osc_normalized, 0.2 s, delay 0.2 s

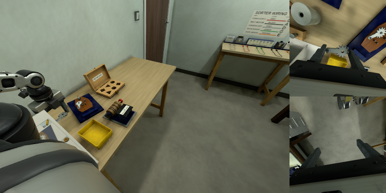R 301 -296 467, 0 0 -100, 0 100 0, 110. L 156 577 115, 0 0 -100, 96 27 0, 68. Base. Head 34 42. Camera 109 47 542, 62 42 -66, 57 -82 0

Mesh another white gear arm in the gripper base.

[0.000, 0.000, 0.000, 0.000, 0.000, 0.000, -1.00, 0.273, 0.148, 0.004, -0.010, 0.002, 0.561, -0.05, 0.000, 0.000, 0.000, 0.000, 0.000]
